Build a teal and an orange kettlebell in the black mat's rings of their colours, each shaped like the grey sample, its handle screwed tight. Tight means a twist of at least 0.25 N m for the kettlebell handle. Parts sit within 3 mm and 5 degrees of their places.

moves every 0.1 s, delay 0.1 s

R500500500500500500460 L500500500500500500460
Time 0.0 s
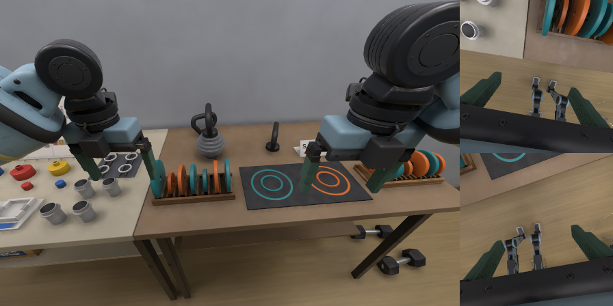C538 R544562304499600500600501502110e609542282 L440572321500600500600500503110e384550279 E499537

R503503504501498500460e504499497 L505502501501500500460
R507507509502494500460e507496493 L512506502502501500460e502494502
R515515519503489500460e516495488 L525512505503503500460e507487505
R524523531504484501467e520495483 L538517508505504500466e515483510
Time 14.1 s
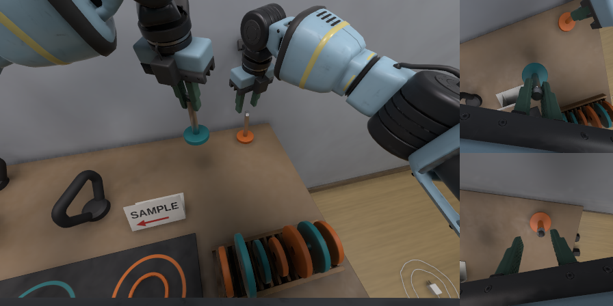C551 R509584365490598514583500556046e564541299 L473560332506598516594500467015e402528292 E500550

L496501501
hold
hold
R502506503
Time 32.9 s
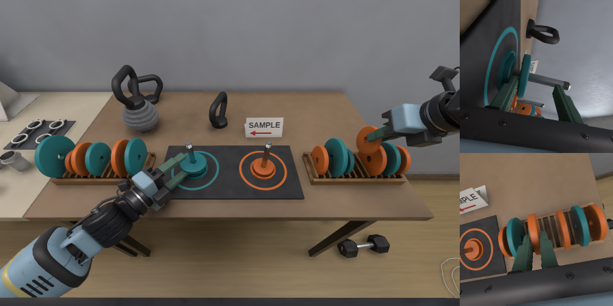C551 R584578330487586549598517496013e638544244 L464604325561506579503400504057e375601226 E500550

R459489498506506526500e502503493 L485489488498500503500
R458497499506506526500e503505492 L485479496496501506500
R461502499506505524500e501506495 L484473501494502510500
R465502498505505521500e501506497 L481471501493503514500e466435524
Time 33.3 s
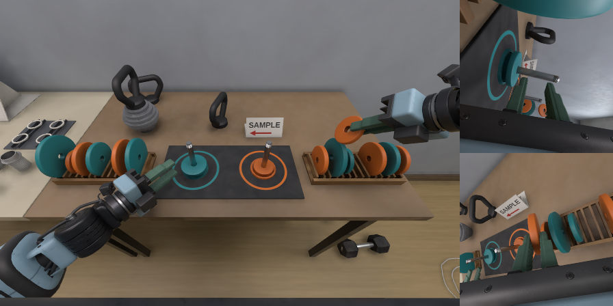C551 R566574330461572558584553492013e639546242 L457597321562513578510401508024e363585230 E500550

R469501498504504519500 L478473501493504517500e474435517
R471500498504503518500 L477480500493504518500e481443509
R473501499504503517500 L476486501493504518500e487454503
R473501498504504516500 L475489501494505519500
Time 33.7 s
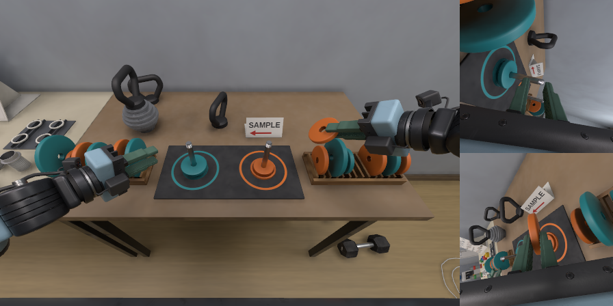C551 R553574329447555564566575491013e639549242 L448586322559536572535408517024e354560234 E500550

R470501498504504517500 L473493501495506520500
R466501498505504520500 L470498501495506520500
R464502498505504522500 L467500501495506521500
R464502498505504522500 L466500501496507522500
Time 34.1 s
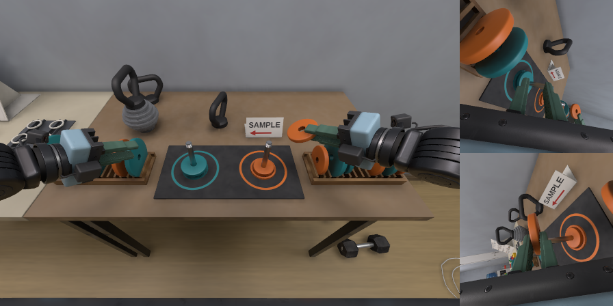C551 R539575329439534571542590493013e635560247 L435584322550558564562424520024e352551233 E500550

R468503498505505522500 L465500502497508522500
R475507498505505522500 L463500502497508523500
R482511499505505520500 L461500501496508524500
R491513499504504514500 L461500501496508524500
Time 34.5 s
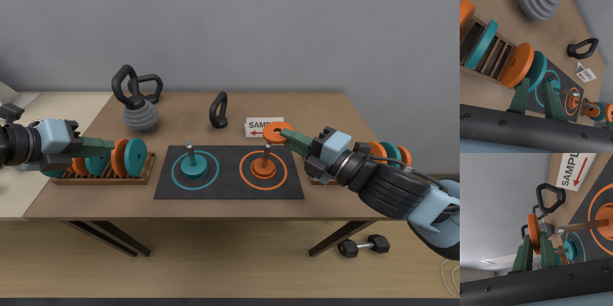C551 R526578328436509577510599497013e625586245 L419584323534576555586451515024e352548233 E500550

R498513499502502507500 L462501502496509524500
R500507500501501503500e491516489 L469502502496508525500
R500502500501500501500 L477504502497507523500
L487509502498506517500
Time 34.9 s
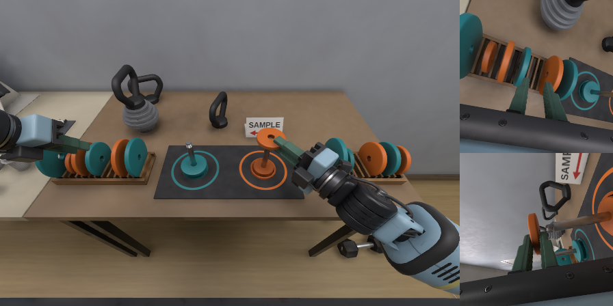C551 R525583328438500579500600499013e621595240 L404584323511587547599485505024e353549237 E500550

L494513501499504511500
R499498500 L498511500499501506500
hold
L500502500
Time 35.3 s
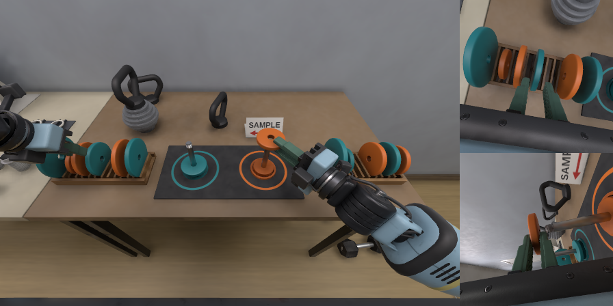C551 R525583328438501579501600500013e621594240 L401589323500589545600500500024e354551239 E500550

hold
L500500500
hold
R500500500 L500501500
R500502502 L500507503
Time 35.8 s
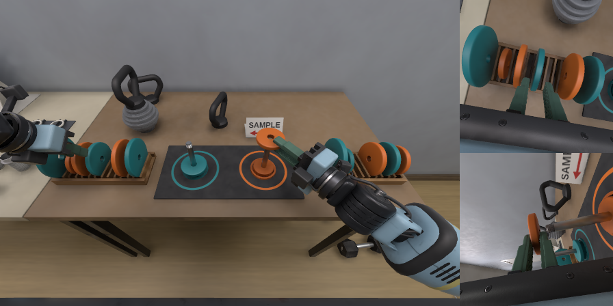C551 R525583328438501579501600500013e621594240 L401589323500589545600500501024e354551239 E500550

R500505503 L500514507
R500508503 L500519510
R501510502 L500521510
R500512501 L501516507
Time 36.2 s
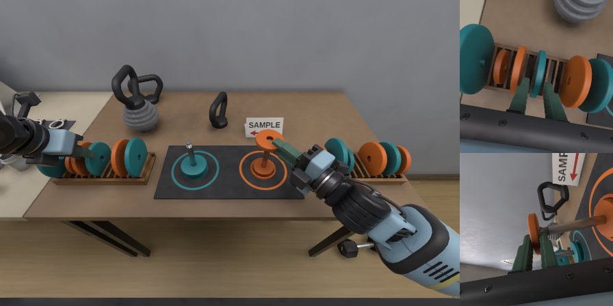C551 R525586329438501579500600500013e619596239 L401597327500589545600500501024e355555241 E500550

R500516500 L500509504501500500476
R500521500500500500500 L500504502
R500526500499500499500
R500526500498500499500
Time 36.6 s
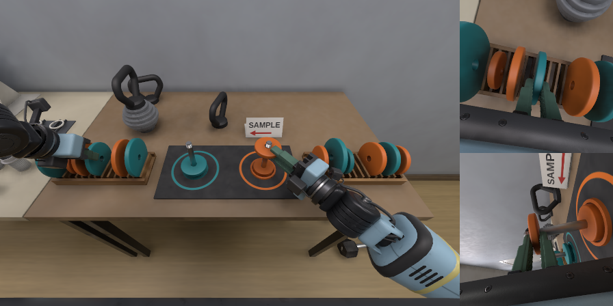C551 R525596330438502579501600499013e617601235 L401599328500589546600500501013e355556242 E500550

R500524500497500498540
R500515500498500498540
R500507500499500499538 L500498500
L500491500
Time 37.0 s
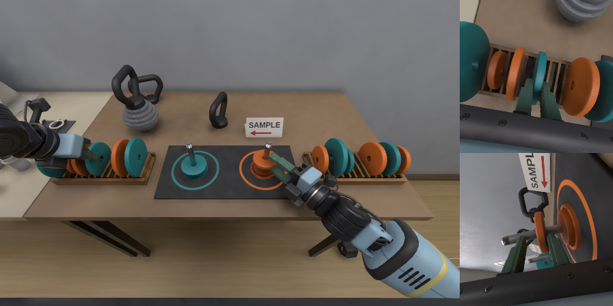C551 R525603330438506578504600496048e616602234 L401599328500589545600500501013e355556242 E500550

L500479500
L501462501
R501499498 L503449500502500498500e500486505
R504499494 L510446499503498491500
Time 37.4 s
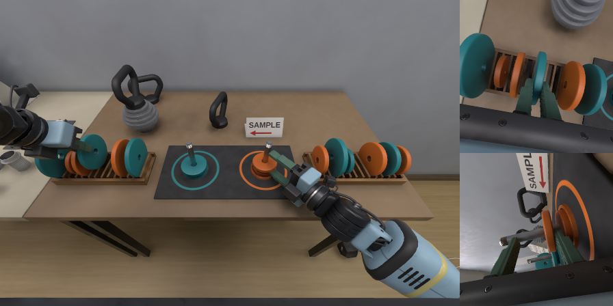C551 R525603329438506578504600495057e616602233 L402586328501589545600498501013e356552244 E500550

R509499489 L518451499504496485500
R512499484 L528467498505496479500
R513497483500500500467 L535482498507495475500
R512489488498500498500e520479498 L539494498507494474500
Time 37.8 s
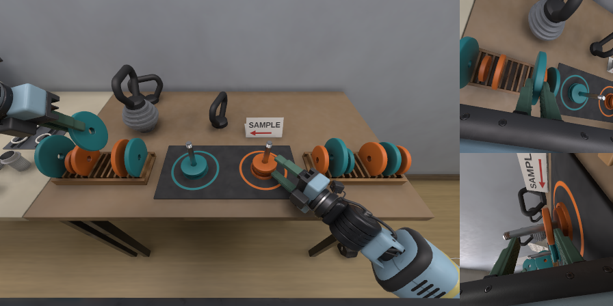C551 R530602323438506578504600496053e619600227 L413571328524582552595469506013e355550242 E500550

R510481495496499494500e527464516 L540499499506494474500
R511476500495498488500e530450527 L538501499505494476500
R513476501493497483500e528442529 L535501498505495478500
R515481501492496479500e522445524 L534501498506495479500
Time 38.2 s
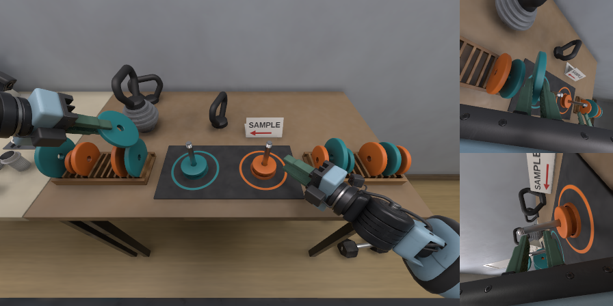C551 R535593322438522576520597488024e632580236 L430572328545565561577437510013e354552239 E500550

R517490500491495476500e514455518 L534501498506495479500
R519497499491495474500 L536501497505496477500
R520500499493494474500 L540502498505495476500
R520500500495493474500 L543503498506495475500
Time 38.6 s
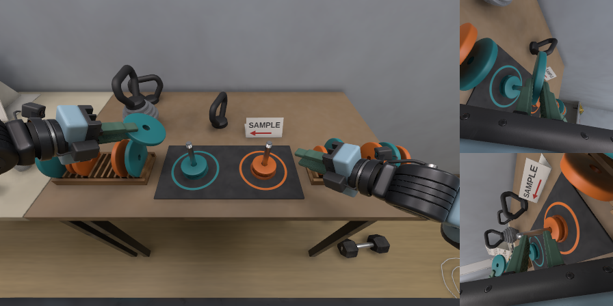C551 R543590322447552567556581481024e636564243 L445574328558543569552415510013e356559240 E500550

R521500500496492475500 L543503497507496474500
R521500500497492475500 L540504496507495473500e526564501
R522500501497492475500 L532508496506495474500e533570491
R521500501497492475500 L522512497505496477500
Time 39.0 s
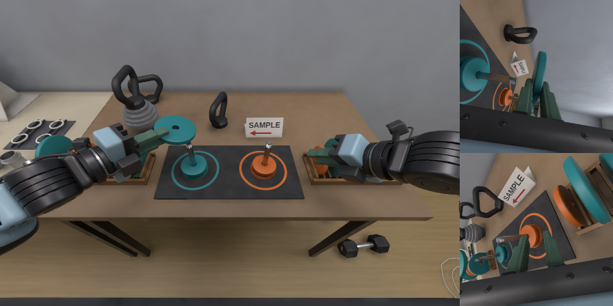C551 R552590323464573559584553486024e635558247 L462577327563513577516401504013e366585241 E500550

R521500501497492474500 L510515499504497485500
R520500500497492474500 L503513499503498492500
R516499500497493476500 L501507499502499496500
R511499501497494478500
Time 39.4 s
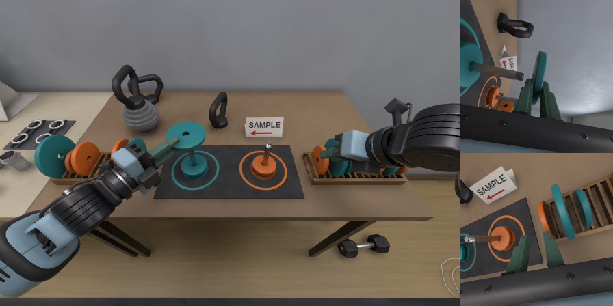C551 R560590323488584552598517495024e632557255 L465583327561501579501400501013e375600233 E500550

R506500501498495484500
R502500500499497490500
hold
hold
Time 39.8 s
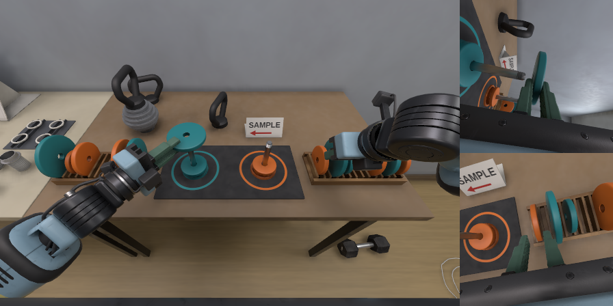C551 R562590323500587550600500500024e629557260 L465583327561501579501400501013e375600233 E500550

hold
R500507504e501498500 L501502499
R500515508e499502501 L501506499
R501520511 L501509499
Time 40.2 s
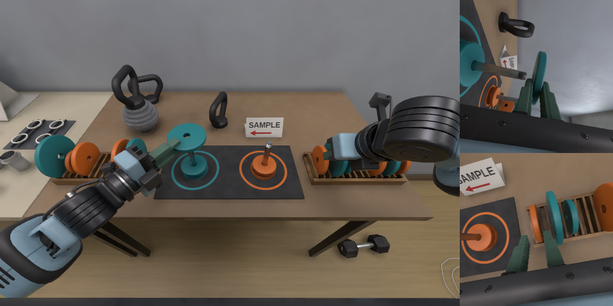C551 R562593325500587550600500500024e629557260 L465585326561501579501400501013e376600232 E500550

R500522512 L501510499
R500519510 L500514499
R500513507500500500476 L500517500501500499500
R500507504 L500522500
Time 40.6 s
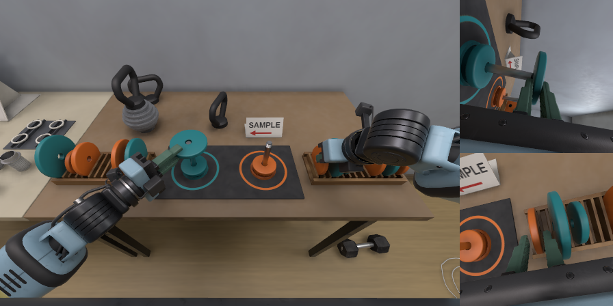C551 R562601329500587550600500500014e628561261 L465591326561501579501400501013e378603229 E500550

L500525500500500500500
L500525500
L501520500499500500523
L501512500
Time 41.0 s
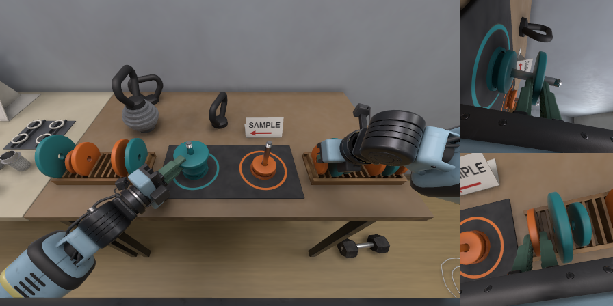C551 R562601330500587550600500500013e627561261 L465602326562503579502400502021e380606226 E500550

R500500500 L500505500500500500500
R500493500
R500481500
R500463501
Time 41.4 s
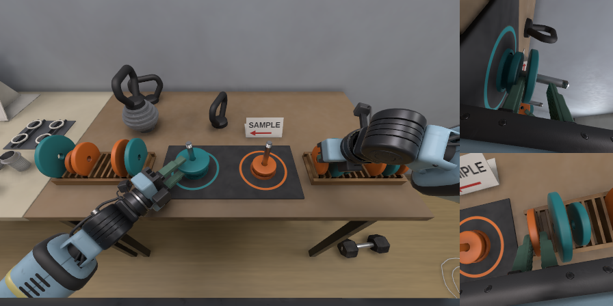C551 R562598329500587549600500500013e627560262 L465603326562503579502400502036e381607225 E500550

R498450500502500503500 L499499499
R494450500503502509500 L496499495
R490458499504503515500e505487495 L491499489
R485474499505504521500e508494488 L487499484
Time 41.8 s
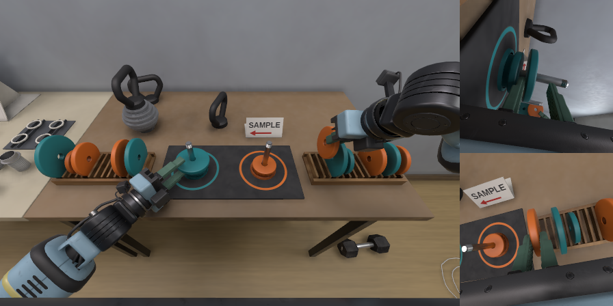C551 R560579329490585552599513498013e628554262 L463603324562503579502400502036e379606222 E500550

R480488499505505525500e511503483 L486497482500500500488
R478497498505505526500 L488490487498500503500
R477500498506506526500 L490481495496500506500
R476501500506506526500 L489469501494502513500
